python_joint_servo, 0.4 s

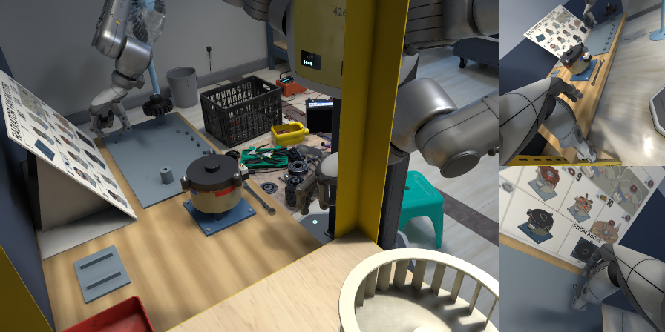R joints 96 89 -114 118 -127 54 -88, 538 -412 23, 0 0 -100, 90 -43 0, 10, tips 17 32 122, 18 70 123, 7 47 80, -11 43 71. L joints 103 97 -126 127 -70 22 152, 428 264 68, 0 0 -100, -56 83 0, 104, tips 9 10 133, 26 -112 134, 7 -112 135, -11 -43 71. Torso joints 660. Base. Camera 901 583 553, -53 -63 -56, -72 69 -8
right.servo_j([1.679, 1.553, -1.986, 2.061, -2.221, 0.946, -1.542])
right.gripper.move(0.010)
right.move_thumb(0.017, 0.032, 0.122)
right.move_index(0.018, 0.070, 0.123)
right.move_middle(0.007, 0.047, 0.080)
right.move_ring(-0.011, 0.043, 0.071)
left.servo_j([1.798, 1.685, -2.201, 2.223, -1.225, 0.391, 2.660])
left.gripper.move(0.104)
left.move_thumb(0.009, 0.010, 0.133)
left.move_index(0.026, -0.112, 0.134)
left.move_middle(0.007, -0.112, 0.135)
left.move_ring(-0.011, -0.043, 0.071)
torso.move(0.660)
base.move(0.000, 0.000, 0.000)

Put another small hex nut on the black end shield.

right.servo_j([1.669, 1.546, -1.985, 2.061, -2.233, 0.945, -1.529])
right.move_thumb(0.017, 0.032, 0.123)
right.move_middle(0.007, 0.047, 0.081)
left.gripper.move(0.103)
left.move_thumb(0.008, 0.010, 0.133)
left.move_middle(0.007, -0.113, 0.135)
